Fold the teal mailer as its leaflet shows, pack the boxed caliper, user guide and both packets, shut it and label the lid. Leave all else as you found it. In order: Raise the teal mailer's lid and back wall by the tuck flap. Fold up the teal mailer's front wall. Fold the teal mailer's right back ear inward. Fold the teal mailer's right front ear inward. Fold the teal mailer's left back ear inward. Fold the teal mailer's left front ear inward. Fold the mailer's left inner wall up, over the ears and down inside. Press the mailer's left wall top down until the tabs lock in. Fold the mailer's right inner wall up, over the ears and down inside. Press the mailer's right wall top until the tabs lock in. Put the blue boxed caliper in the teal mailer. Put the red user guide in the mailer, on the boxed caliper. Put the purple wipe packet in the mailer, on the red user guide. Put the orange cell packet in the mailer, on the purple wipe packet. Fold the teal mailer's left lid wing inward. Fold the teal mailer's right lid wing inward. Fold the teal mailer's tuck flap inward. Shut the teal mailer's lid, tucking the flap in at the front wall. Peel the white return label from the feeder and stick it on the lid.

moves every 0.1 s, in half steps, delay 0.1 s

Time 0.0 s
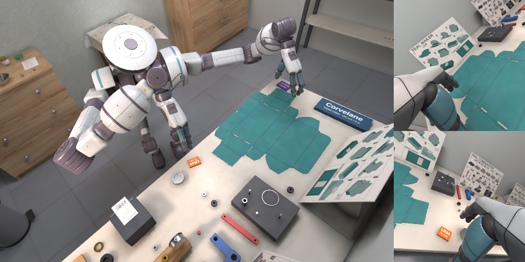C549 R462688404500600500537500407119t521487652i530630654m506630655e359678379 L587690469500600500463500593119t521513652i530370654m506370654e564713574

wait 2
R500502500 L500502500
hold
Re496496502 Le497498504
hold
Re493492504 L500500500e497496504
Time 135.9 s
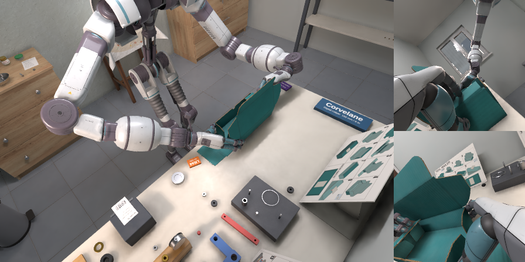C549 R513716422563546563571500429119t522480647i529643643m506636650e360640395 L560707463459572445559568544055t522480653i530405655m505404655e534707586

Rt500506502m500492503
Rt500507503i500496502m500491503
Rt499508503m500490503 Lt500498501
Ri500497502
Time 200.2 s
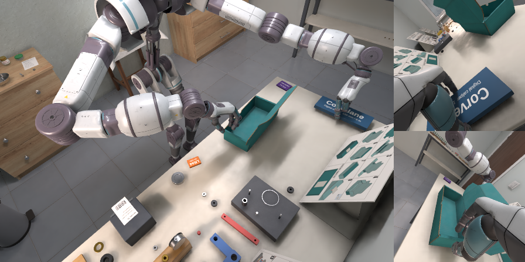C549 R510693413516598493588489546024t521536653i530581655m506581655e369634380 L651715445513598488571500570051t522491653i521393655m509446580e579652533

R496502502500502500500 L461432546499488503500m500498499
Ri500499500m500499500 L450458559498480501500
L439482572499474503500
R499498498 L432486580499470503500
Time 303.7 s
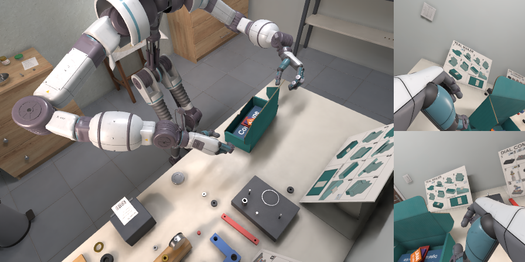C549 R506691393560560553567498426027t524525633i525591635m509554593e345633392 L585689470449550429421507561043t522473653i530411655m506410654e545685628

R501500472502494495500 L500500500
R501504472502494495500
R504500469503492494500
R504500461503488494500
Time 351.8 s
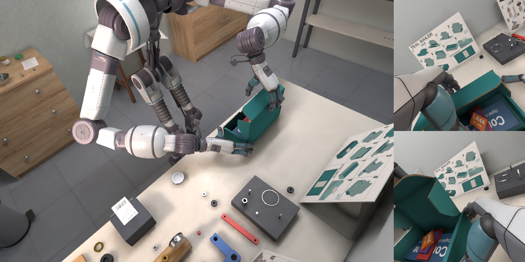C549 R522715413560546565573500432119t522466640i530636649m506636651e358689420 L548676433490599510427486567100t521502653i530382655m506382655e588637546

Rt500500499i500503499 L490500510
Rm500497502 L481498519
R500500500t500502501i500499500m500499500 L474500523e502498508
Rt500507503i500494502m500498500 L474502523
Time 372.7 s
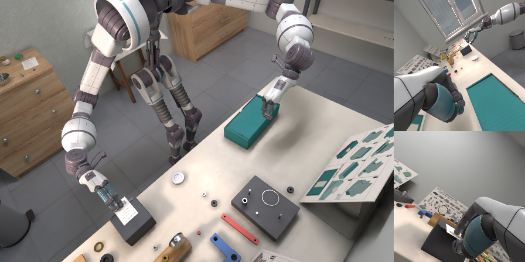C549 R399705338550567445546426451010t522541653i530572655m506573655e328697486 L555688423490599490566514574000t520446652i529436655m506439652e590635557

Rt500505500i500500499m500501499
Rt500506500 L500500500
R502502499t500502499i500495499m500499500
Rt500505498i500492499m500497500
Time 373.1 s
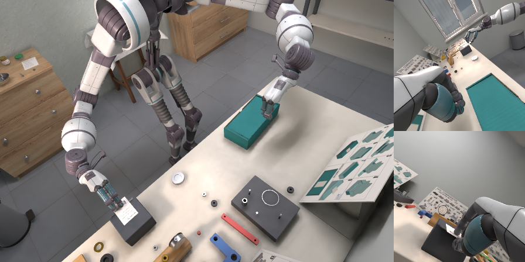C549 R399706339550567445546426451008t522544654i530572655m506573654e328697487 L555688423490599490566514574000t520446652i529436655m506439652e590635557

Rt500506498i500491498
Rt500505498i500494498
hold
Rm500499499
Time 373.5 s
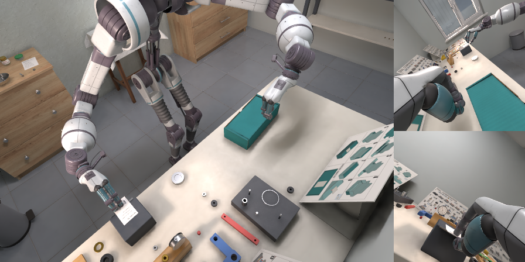C549 R399705339551567445546425451004t521546653i530569655m506571654e328697487 L555688423490599490566514574000t520446652i529436655m506439652e590635557

R502502499
R500498500
R498494501t501504499i499494498
R498490501t501504499m500499500
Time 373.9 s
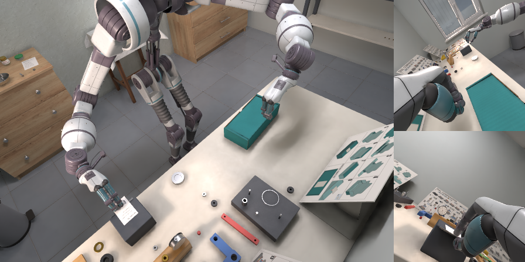C549 R399705339551567445546426451002t521547652i530569655m506570654e328696486 L555688423490599490566514574000t520446652i529436655m506439652e591635557

R496484505t501504499i499493498
R495478507t501504499m500499500
R492468511t500504499
R493458513t500504499m500499500e471472504
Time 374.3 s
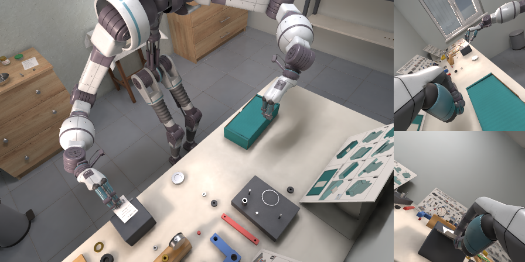C549 R399702339550567445546426451000t522549652i529565654m506569654e326695487 L555688423490599490566514574000t520446652i529436655m506439652e591635557

R492448515e463464504
R494440519i500496498e461460507
R496432522t501504499e457454509
R497428524499500498500m500499499e459452508
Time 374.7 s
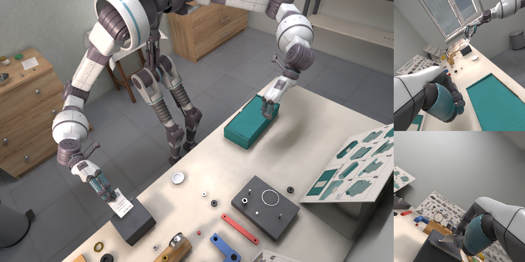C549 R397691343550567446546426451000t521550652i529565654m506568654e318687488 L555688423490599490566514574000t520446652i529436655m506439652e590635557

R498456517m500499500
R499484507i500495499
Rt500503499
hold
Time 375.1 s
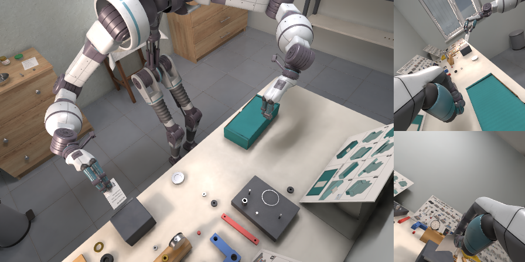C549 R397681346550567445546426451000t522550652i529565654m506568653e312680489 L555688423490599490566514574000t520446652i529436655m506439652e590635557

R505500502t500504499i500495498
R530496518501500497500
R560492536504502495500t501505499m500499500
R574492544504504495500
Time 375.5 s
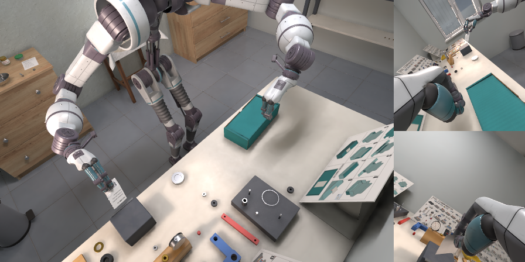C549 R399681348551566446545425451000t521549652i530564654m506568654e311679489 L555688423490599490566514574000t520446652i529436655m506439652e590635557

R575492546503502494500e506508506
R576494543503502494500e567590528
R577494542503504494500i500494498e598616534
R579488542503502494500e599604528
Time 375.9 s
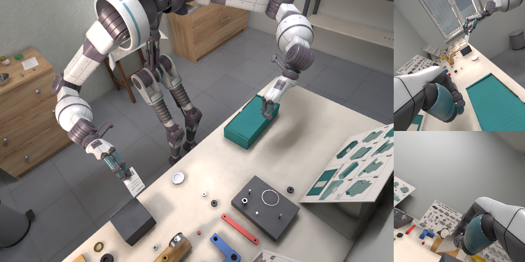C549 R415679357553566447541425448000t521550652i530565654m506567654e313682492 L555689423490599490566514574000t520446652i529436655m506439652e591635557

R577490542504502495500e599590524
R579494542504502495500e602580520
R583498540504502495500t500505498
R590502536506502494500e597562511
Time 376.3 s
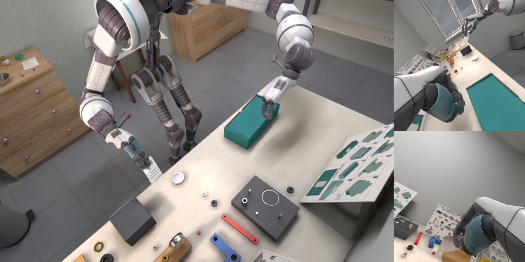C549 R432677366554565447536425445000t522550652i530564654m506567654e336703497 L555688423490599490566514574000t520446652i529436655m506439652e591635557

R598500529505502493500e575544496
R606500525503502494500e560532481
R613500524504502495500t501505499e560530472
R613500524504502495500e563528469
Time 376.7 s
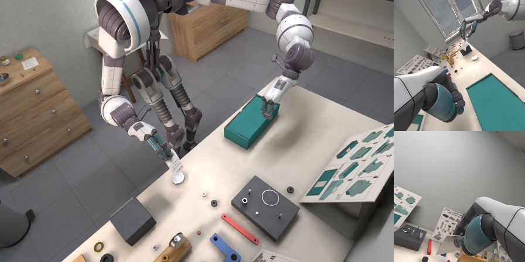C549 R453678373556565448532425442000t521550652i530564654m506567654e354714498 L555688423490599490566514574000t520446652i529436655m506439652e591635557

R608502524503502494500e559526471
R601504527503502494500e549520478
R590506533503502494500m500499499e541514483
R581502541503502494500e531510486
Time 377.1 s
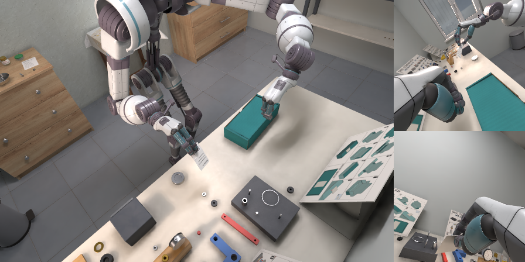C549 R477678378557564448527426439000t521550652i530564654m506567654e367719492 L555689423490599490566514574000t520446652i529436655m506439652e591635557

R575502546504502495500m500499500e525508487
R571496552504502495500t501506498e523506488
R571498560503502494500e520504491
R566502564505500493500e517506493
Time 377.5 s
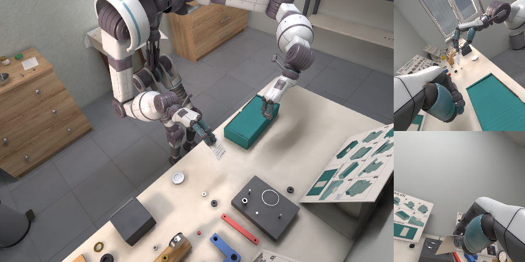C549 R494678388558563449523427436000t521550652i530564654m506566653e375721490 L555688423490599490566514574000t520446652i529436655m506439652e591635557

R561500567505500493500e514504488
R551500575504502495500e506500486
R545498580504502495500i499494498e500498484
R542502582504502495500t502505499e500498479
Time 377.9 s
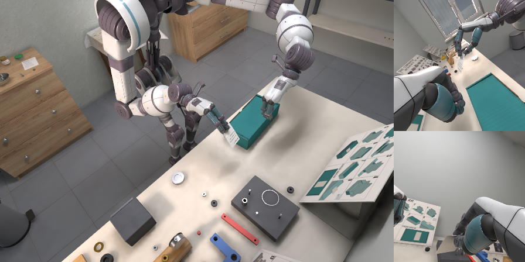C549 R507678403560562450518428433000t521550652i530564654m506566653e378722489 L555688423490599490566514574000t520446652i529436655m506439652e591635557

R543506579504502495500e503500471
R544506578504502495500e513502470
R547502575504500495500e524504469
R547506563504500495500e532506471
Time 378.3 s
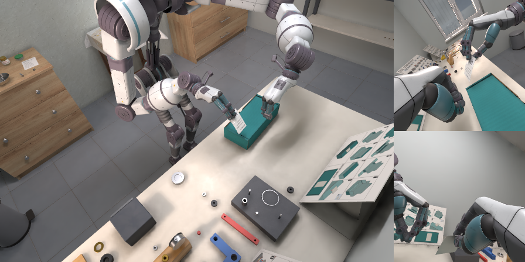C549 R516679420561561450514429431000t521550652i530564654m506566653e380722485 L555688423490599490566514574000t520446652i529436655m506439652e590635557

R547512550e536506469
R550516539e539504468
R553516535e544502463
R551520536e543500461
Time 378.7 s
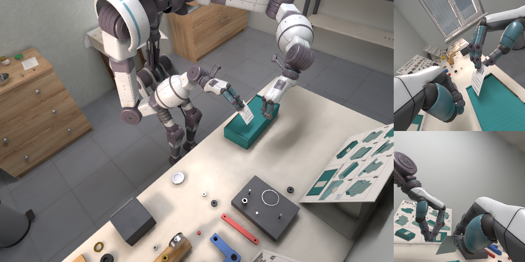C549 R526681432563560450512429430000t521550652i530564654m506566653e387724479 L555688423490599490566514574000t520446652i529436655m506439652e591635557

R547522532e539502484
R529514521e523504501
R512504509
hold
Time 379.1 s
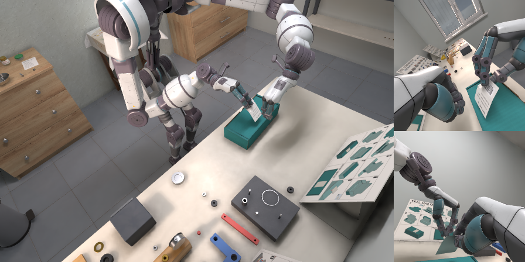C549 R536684438563560450512430430000t521550652i530564654m506566653e395724475 L555688423490599490566514574000t520446652i529436655m506439652e591635557

hold
hold
hold
R503514496503504496500e501498488 L499502503
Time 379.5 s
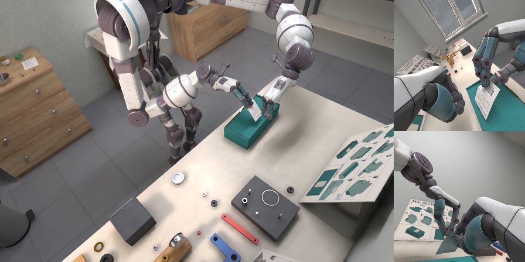C549 R536684438563560451512430430000t521550652i530564654m506566653e395724475 L555688423490599490566514574000t520446652i529436655m506439652e591635557

R503524494506508494500e503500494 L496502505
R502528492504508495500e503500505 L496504505
R500524496504506498500e496500509 L496504505499500498500
R495522498e489500506 L496504505
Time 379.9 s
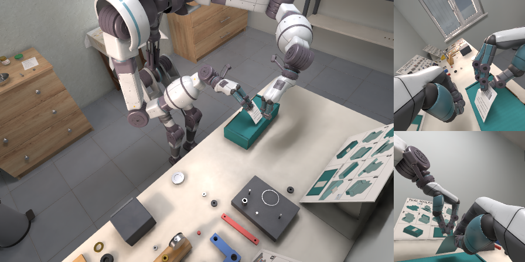C549 R536689437562560450507431428000t521550652i530564654m506566653e395724475 L555689423490599490566514574000t520446652i529436655m506439652e591635558

R492522502 L496502505
R492522506 L496504505
R494518510t502506498i500493498m500499500 L496500502
R491520509 L496504502
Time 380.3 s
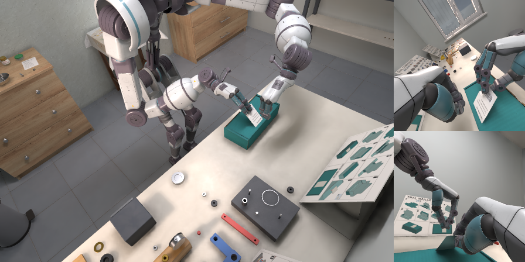C549 R535693438562560449506432427000t521550652i530564654m506566653e393724476 L554689424491599489566514574000t520446652i529436655m506439652e591635559

R490522507 L496506505
R492520506 L496504505
R494518506 L496502502
R493516504 L496502502
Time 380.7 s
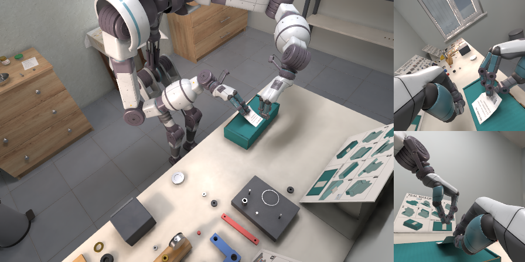C549 R533698439562560449506432427000t521550652i530563655m506565653e389724478 L553690425491599489566514574000t520446652i529436655m506439652e591636559

R495516503 L496502505
L497502504
hold
hold
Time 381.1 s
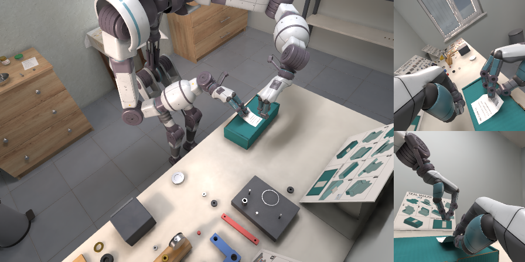C549 R532700440562560449506432427000t521550652i530563655m506565653e387724478 L552690426491599489566514574000t520446652i529436655m506439652e591636560

hold
L486516508
Rt503507498 L473532517
L472540520
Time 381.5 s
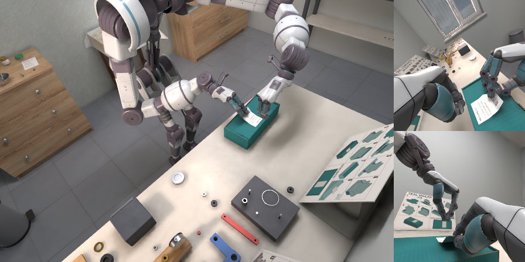C549 R532700440562560449506432427000t521550652i530563655m506565653e387724478 L551692426491599489566514574000t520446652i529436655m506439652e591637560

R500500500 L479532516
L486528512e498504505
L494526506502500499500e498502501
L498522501
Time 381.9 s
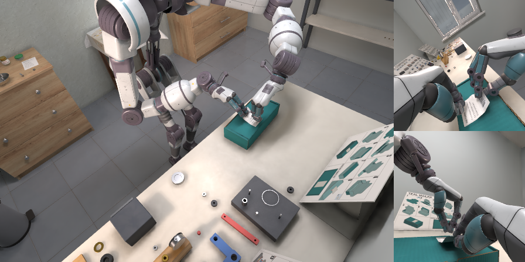C549 R532700440562560449506432427000t521550653i530564655m506565653e387724478 L546699430491599490566514574000t520446652i529436655m506439652e590640563

L499524498
L500520500
L501518502
L501520502
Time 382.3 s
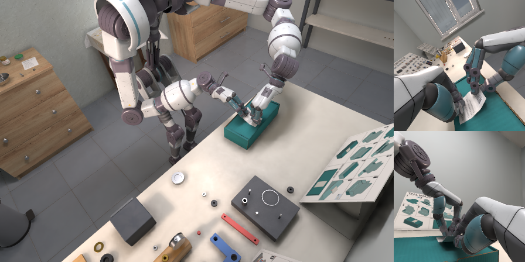C549 R532700440562560449506432427000t522550653i530564655m506565653e387723478 L546703430491599490566513574000t520446651i529435655m506438652e589641562

hold
hold
hold
hold
